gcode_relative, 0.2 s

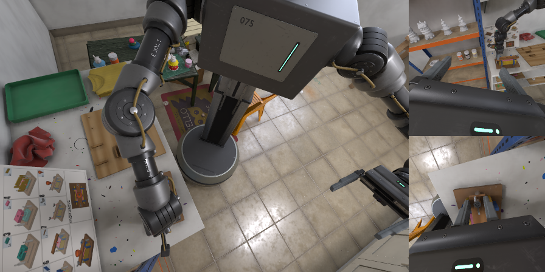R 631 -100 99, 4 5 -100, 70 -72 -1, 30. L 464 329 452, 65 -71 -28, -75 -53 -39, 110. Camera 625 -62 862, -45 -1 -89, -30 94 14

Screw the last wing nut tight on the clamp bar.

T1 G91 G1 X0.0 Y0.3 Z0.6 A-1.4 B1.5 C0.0 S29.9
